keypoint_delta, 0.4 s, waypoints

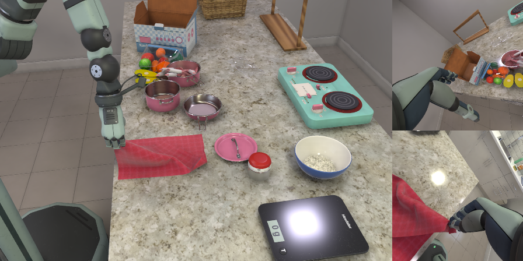R -212 610 713, -5 96 29, 12 29 -95, 0, tips 11 33 105, 16 42 105, 4 40 106, -10 38 102. L -365 295 1270, 0 100 0, -61 0 -79, 81, tips 13 10 103, 18 -89 104, 3 -89 105, -11 -90 102. Camera 741, -2 63 78, 100 3 0

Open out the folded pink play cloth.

R511528390499481539498487542t502514495i500491496m500495498r500501500 L501501501
